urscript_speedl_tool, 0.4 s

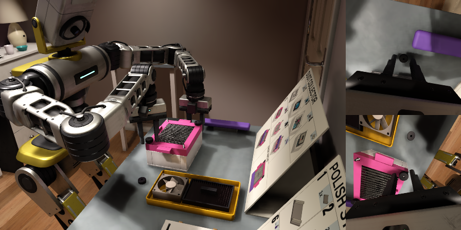R -99 453 800, 0 100 0, -97 0 -24, 35. L 59 522 990, 0 100 0, 92 0 -39, 37. Base. Camera 1351, -2 43 90, 100 6 0

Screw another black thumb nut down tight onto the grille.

speedl(in_tool([-0.002, 0.002, 0.000, 0.00, 0.00, -0.01]), a=5) # right
rq_move(175) # right
speedl(in_tool([0.000, 0.000, 0.000, 0.00, 0.00, 0.00]), a=5) # left
rq_move(170) # left
set_base([0.000, 0.000, 0.000])
